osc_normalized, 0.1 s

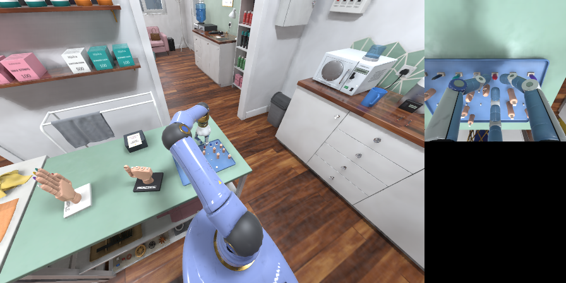R 608 -108 61, 0 0 -100, -50 -87 0, 20, tips 0 -18 147, 16 9 147, -16 9 147. Base. Camera 13 117 732, 62 -30 -72, -43 -90 0

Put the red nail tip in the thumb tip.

[0.000, 0.001, -0.042, 0.000, 0.000, 0.000, 0.71, 0.000, 0.000, 0.000, 0.000, 0.000, 0.000, 0.000, 0.000, 0.000, 0.000, 0.000, 0.000]
